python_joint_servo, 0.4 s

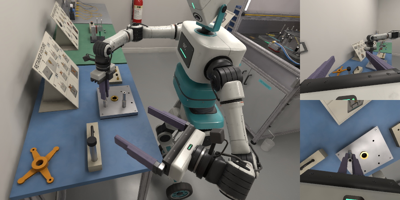R joints 85 4 -84 66 -97 93 96, 518 14 98, 0 0 -100, -55 -83 0, 15. L joints -13 47 60 106 -57 81 -45, 396 435 344, 73 -68 -7, -68 -73 2, 128. Torso joints 365. Base. Camera 446 761 709, -17 -75 -64, -99 13 11
right.servo_j([1.484, 0.064, -1.472, 1.154, -1.687, 1.620, 1.671])
right.gripper.move(0.015)
left.servo_j([-0.220, 0.814, 1.055, 1.842, -1.002, 1.409, -0.786])
left.gripper.move(0.128)
torso.move(0.365)
base.move(0.000, 0.000, 0.000)

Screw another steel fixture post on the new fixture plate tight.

right.servo_j([1.470, 0.062, -1.448, 1.155, -1.710, 1.635, 2.554])
right.gripper.move(0.000)
left.servo_j([-0.220, 0.813, 1.056, 1.843, -1.002, 1.409, -0.785])
